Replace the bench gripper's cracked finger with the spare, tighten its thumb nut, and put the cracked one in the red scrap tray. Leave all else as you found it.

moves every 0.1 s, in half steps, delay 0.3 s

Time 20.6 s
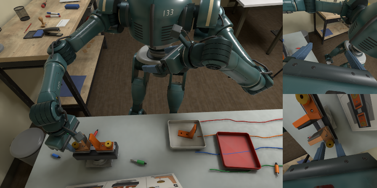C550 R428646313500600501477501403031e414593386 L506590365436549559567497574110e594611354

R500502500500614500500
R498500501500614500500
R498500501500616500500
R500500500500614500500
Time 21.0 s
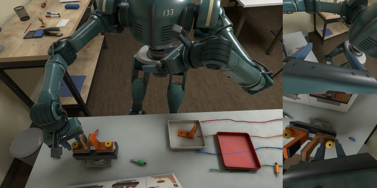C550 R428647313500600500412500452031e414594386 L506590365436549559567497574110e594611354

R500502500500614500500
R500502500500616500500
R500500500500616500500
R500500500498616501500
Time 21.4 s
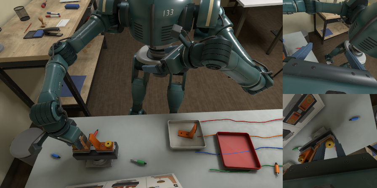C550 R428647313500600500405500533031e414595386 L506590365436549559567497574110e594611354

R500500500498614501500
R500500500499614498500
R500500500499616498500
R500502500500616500500
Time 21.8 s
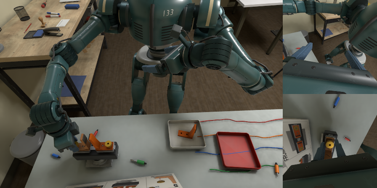C550 R428647313500600501461499592031e414596386 L506590365436549559567497574110e594611354

R501502502500608500500
R501500502500568500500
R500498500500526500500
hold
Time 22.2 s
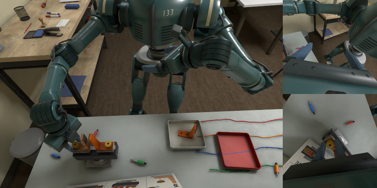C550 R428647313500600500542500591031e414597387 L506590365436549559567497574110e594611354

R500500500500500500469
hold
hold
hold
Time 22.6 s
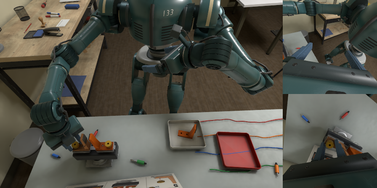C550 R428647313500600500575500566031e415598386 L506590365436549559567497574110e594611354

R500500500500492500500
R500500500502454499500
R500500500502412499500
R500500500500388500500
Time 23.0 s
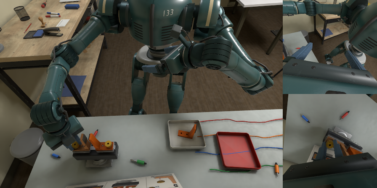C550 R428647313500600500575500566023e414598387 L506590365436549559567497574110e594611354

R500500500500384500500
R500500500500384500500
R500498500501386502500
R500498500501386502500
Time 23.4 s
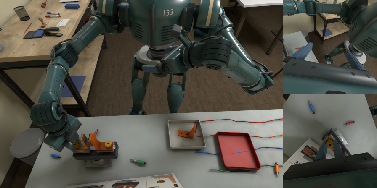C550 R428647313500600500531500595023e414597387 L506590365436549559567497574110e594611354

R500498500500384500500
R500498500500384500500
R500498500500384500500
R500498500501386502500
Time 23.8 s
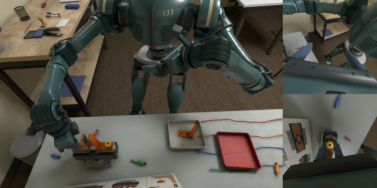C550 R428647313500600500450500587023e414595386 L506590365436549560567497574110e594611354

R500498500501386502500
R500498500500384500500
R500498500500384500500
R498496501500384500500
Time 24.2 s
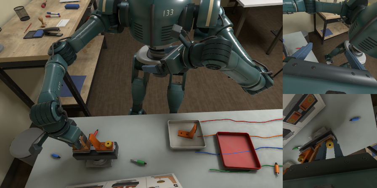C550 R428647313500600500402500521023e414594386 L506590365436549559567497574110e594611354

R498496501500384500500
R498496501500386500500
R500496500500386500500
R500496500500386500500
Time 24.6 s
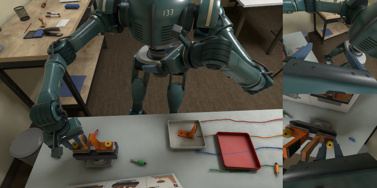C550 R428647313500600500419501441023e413593386 L506590365436549559567497574110e594611354

R500496500498384501500
R498496501498384501500
R498496501500384500500
R500496500500384500500
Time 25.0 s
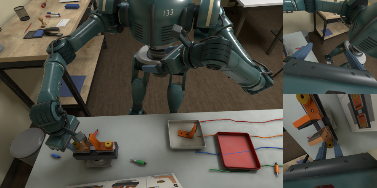C550 R428647313500600501489501401023e413592386 L506590365436549560567497574110e594611354

R500494500500386500500
R500494500500386500500
R500494500498392501500
R500494500498430501500
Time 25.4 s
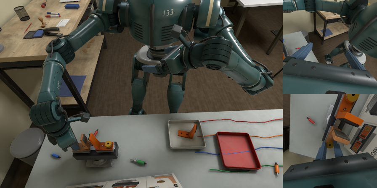C550 R428647313500600500558500419023e413591386 L506590365436549560567497574110e594611354

R500494500500472500500
hold
hold
R500494500500502500510
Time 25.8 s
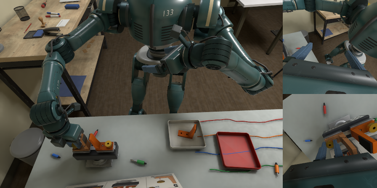C550 R428647313500600500599500486023e413591387 L506590365436549560567497574110e594611354

R500494500500502500508
hold
hold
R500504500500506500500
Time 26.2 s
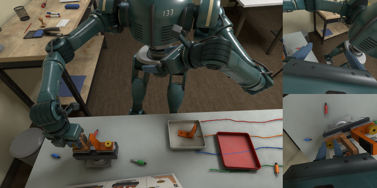C550 R428647313500600500599500488026e413591386 L506590365436549560567497574110e594611354

R500502500500546500500
R500502500500588500500
R500502500500610500500
R500502500500614500500
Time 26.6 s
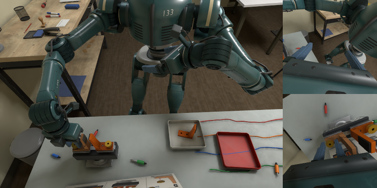C550 R428646313500600500599500486031e413590386 L506590365436549560567497574110e594611354

R500500500500616500500
R500500500500616500500e503514500
R500500500500614500500
R501502502500614500500
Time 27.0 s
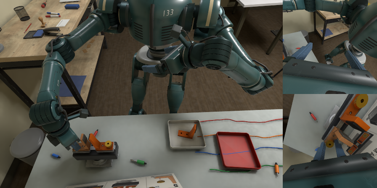C550 R428646313500600500566500424031e413591386 L506590365436549559567497574110e594611354

R500500500500614500500
R500500500499616498500
R500500500500616500500
R498502501500616500500
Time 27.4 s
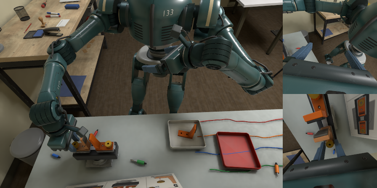C550 R428646313500600500488500401031e414593386 L506590365436549559567497574110e594611354

R500500500500616500500
R500500500500614500500
R500500500500614500500
R500502500500614500500
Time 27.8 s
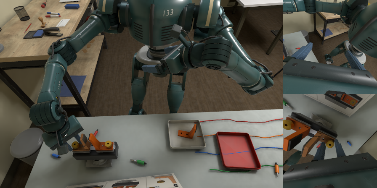C550 R428646313500600501418500443031e414594386 L506590365436549559567497574110e594611354

R500502500498616501500
R500502500500616500500
R500500500500616500500
R500500500500614500500
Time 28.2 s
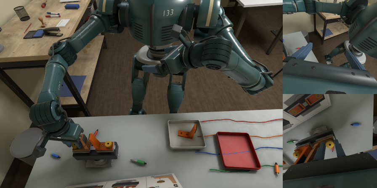C550 R428646313500600500402500522031e414595386 L506590365436549559567497574110e594611354

R500500500500614500500
R500500500500616500500
R500500500500616500500
R500502500500614500500
